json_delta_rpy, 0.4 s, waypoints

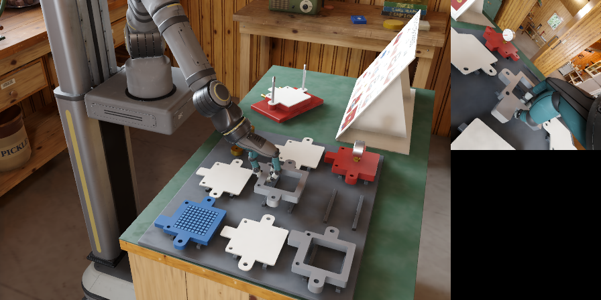R 492 -236 53, 8 3 -100, 100 -2 8, 11, tips 13 25 104, 18 48 106, 3 49 105. Base. Camera 720 -1025 657, -32 77 -55, 93 38 -1

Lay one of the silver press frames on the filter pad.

{"arm": {"position": {"x": -0.7, "y": 33.9, "z": 68.2}, "rotation": {"roll": -0.1, "pitch": -1.3, "yaw": -2.1}, "grip": 0.00, "thumb": {"thumb_x": 5.8, "thumb_y": 33.0, "thumb_z": -16.1}, "index": {"index_x": -2.3, "index_y": -24.9, "index_z": -13.2}, "middle": {"middle_x": 0.7, "middle_y": -10.1, "middle_z": -6.0}}}
